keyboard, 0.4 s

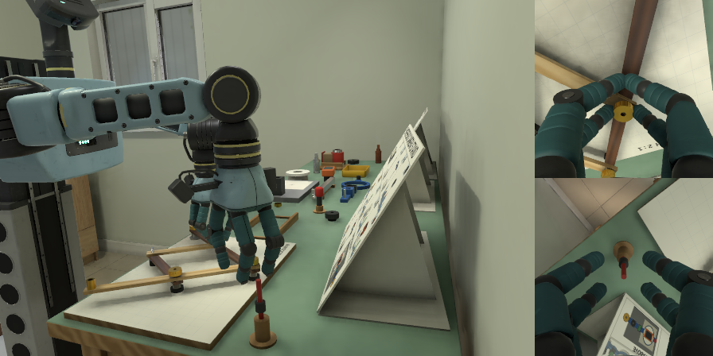R -42 212 485, 0 100 0, -54 0 84, 35, tips 19 -26 131, 19 26 131, -19 26 131, -19 -27 131. L -132 283 799, 0 100 0, 73 0 68, 0, tips 19 6 130, 19 -5 130, -19 -17 131, -19 16 131. Base. Camera 326, -1 20 98, 100 5 0

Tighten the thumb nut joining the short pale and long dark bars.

R> x1 L> d5 w2 e17
